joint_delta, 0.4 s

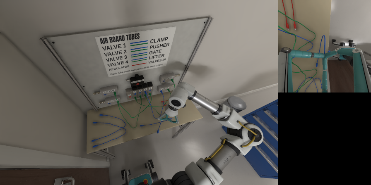R joints 148 69 -114 113 -67 103 71, 432 -295 147, 0 1 -100, -88 47 1, 0, tips 0 -7 167, 5 2 168, -4 3 167. Torso joints 203. Base. Head -16 53. Camera 219 -30 863, 57 -17 -80, -28 -96 0

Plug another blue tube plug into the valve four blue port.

R506496507494509511501500t500505497i493496496m505497497 B500500500 E500500
